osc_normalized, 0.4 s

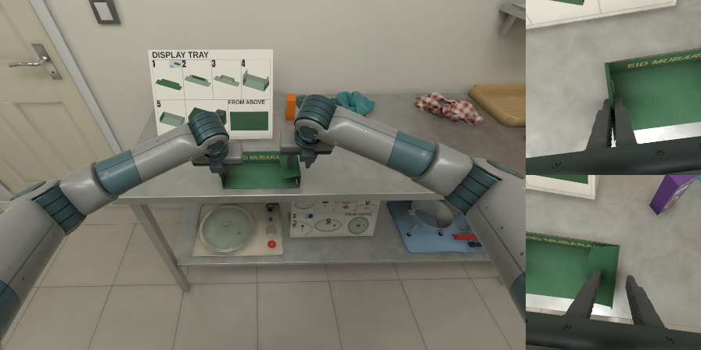R 694 -107 923, 42 0 -91, 1 -100 0, 45. L 692 118 885, 42 1 -91, 2 -100 0, 6. Base. Head 0 46. Camera 137 0 1452, 69 0 -72, 0 -100 0

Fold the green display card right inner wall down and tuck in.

[0.003, 0.000, -0.133, -0.002, 0.004, 0.000, 0.40, 0.000, 0.000, 0.000, 0.000, 0.000, 0.000, 0.89, 0.000, 0.000, 0.000, 0.000, 0.000]
